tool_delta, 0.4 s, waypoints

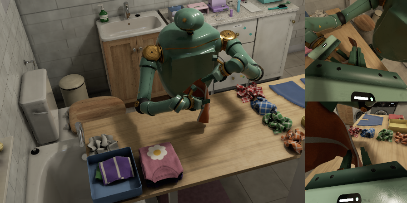R 206 1046 1322, 73 38 57, 66 -16 -74, 28. L 203 939 1360, -70 63 33, 47 5 88, 2. Base. Camera 1243, -4 62 79, 100 7 0

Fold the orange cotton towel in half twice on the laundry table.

R500500500500500500492 L501500501500500500503 B500500500
